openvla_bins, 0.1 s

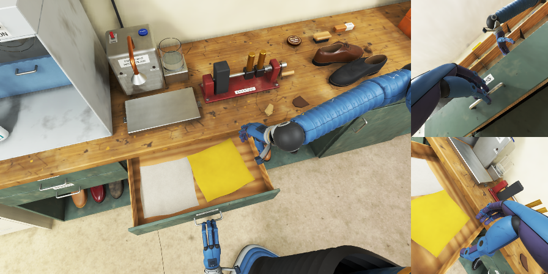R 179 41 887, 3 50 86, -54 -72 44, 80, tips 15 -7 143, 23 88 142, 6 89 142, -10 89 137. L 21 350 925, -13 -75 64, 5 64 76, 9, tips 15 -27 144, 25 -52 143, 6 -51 142, -11 -52 138. Camera 1717, -2 -50 -87

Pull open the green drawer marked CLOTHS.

129 135 133 128 128 127 149 128 128 128 128 126 128 128 125 128 128 125 128 129 129 119 115 129 127 72 128 131 128 127 125 128 128 125 128 128 125 128
